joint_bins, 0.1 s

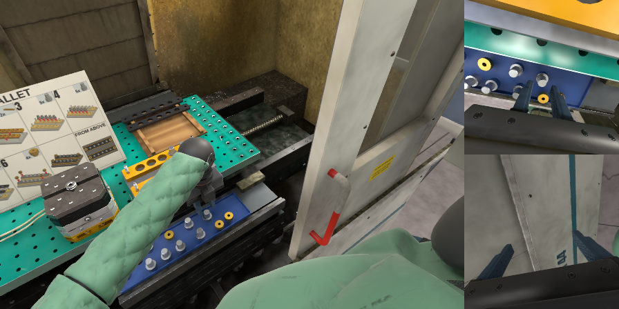R joints -28 53 -54 113 -69 -50 16, 240 -275 724, 81 8 -58, -57 -10 -81, 110. L joints 29 48 -57 114 49 -89 59, 592 236 910, 0 0 -100, 8 -100 0, 32. Torso joints 931. Base. Camera 135 370 1568, 64 -32 -70, -49 -87 -4

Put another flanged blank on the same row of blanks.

128 128 128 128 128 128 128 255 128 128 128 128 128 128 128 75 128 128 128 128
